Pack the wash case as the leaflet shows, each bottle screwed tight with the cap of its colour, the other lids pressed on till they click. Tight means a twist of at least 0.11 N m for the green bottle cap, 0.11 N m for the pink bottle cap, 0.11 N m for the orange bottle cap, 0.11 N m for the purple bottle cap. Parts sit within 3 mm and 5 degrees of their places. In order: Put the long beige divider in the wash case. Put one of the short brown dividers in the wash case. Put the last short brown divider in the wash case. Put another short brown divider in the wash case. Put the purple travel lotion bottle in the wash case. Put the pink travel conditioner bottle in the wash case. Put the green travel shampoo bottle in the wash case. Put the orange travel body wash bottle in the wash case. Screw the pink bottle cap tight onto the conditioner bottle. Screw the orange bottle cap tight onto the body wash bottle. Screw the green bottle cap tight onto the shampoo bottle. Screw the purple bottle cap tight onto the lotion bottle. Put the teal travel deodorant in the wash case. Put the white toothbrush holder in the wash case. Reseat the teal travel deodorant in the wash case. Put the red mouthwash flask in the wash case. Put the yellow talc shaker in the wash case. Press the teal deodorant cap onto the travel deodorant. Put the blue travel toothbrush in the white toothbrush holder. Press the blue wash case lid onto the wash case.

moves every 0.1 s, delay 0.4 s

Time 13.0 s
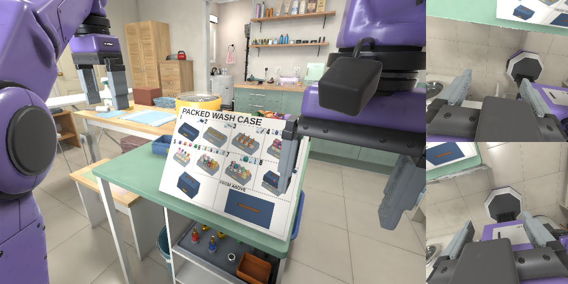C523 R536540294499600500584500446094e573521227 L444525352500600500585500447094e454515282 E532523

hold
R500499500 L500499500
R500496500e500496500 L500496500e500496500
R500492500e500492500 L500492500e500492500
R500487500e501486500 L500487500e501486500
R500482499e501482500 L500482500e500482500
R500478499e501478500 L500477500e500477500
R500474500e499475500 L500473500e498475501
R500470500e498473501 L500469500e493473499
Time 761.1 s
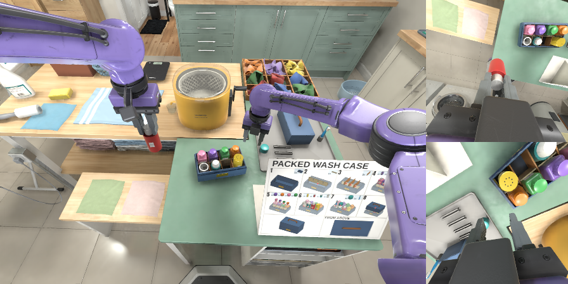C552 R542650367500600500406500535047e588568302 L460597333499600500600501502023e430507263 E500552

R514507509500521500500 L530515509500498500500
R512508507500521500500 L530515509
R511509506500521500500 L530516509
R511508506500521500500 L529517508
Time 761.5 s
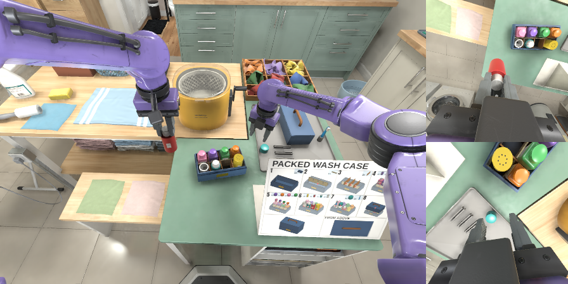C552 R548649372499600500418499558047e588569302 L471603336500600500600500503023e437510269 E500552

R512509505500521499500 L529517508500499500500
R512509506500521500500 L528518509e518515516
R513509506500521500500 L528518510501498500500e518517516
R513510506500521500500 L527518510501498499500e517517515
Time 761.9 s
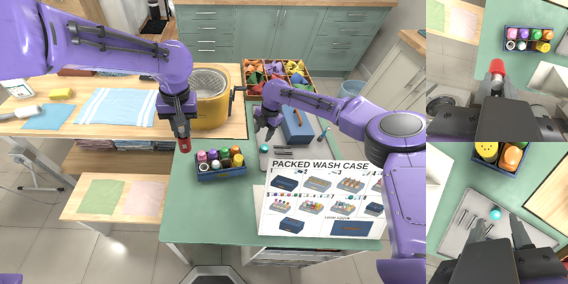C552 R553652375499600500436499577047e587570303 L481608340500600500600500504023e445513275 E500552

R513510505500521500500 L526518510
R511512504501521499500 L526518510500499499500
R509516503501521499500 L527518511500499500500
R505520502500520500500 L527518511e517523516
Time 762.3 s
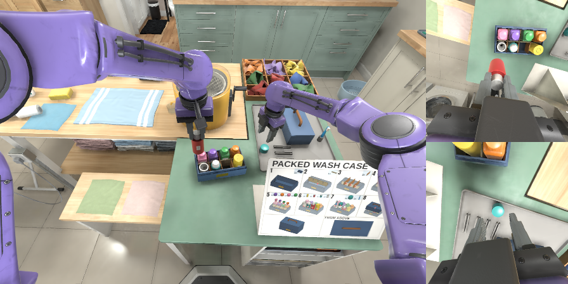C552 R557655377499600500457500590047e585572303 L491615343499600500600501506023e452519281 E500552

R502521501500518500500e494516501 L527519511501499500500e512525517
R501519501500514500500 L526520510501498500500e508527518
R501516500500511500500 L524521510e507529517
L521522508e506529516
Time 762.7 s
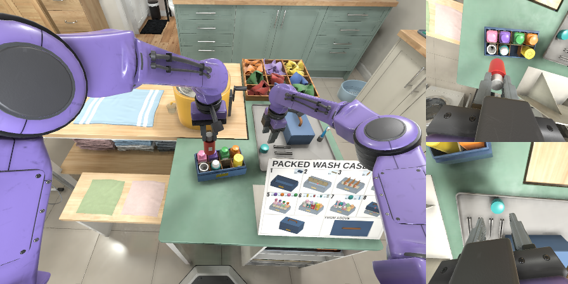C552 R561659379500600501481499598047e584574304 L500621346500600500600500507023e458525286 E500552

R500504500 L519523506500499499500e505528515
L514526503e502526514
L510529501e500525513
L506530500e498524512
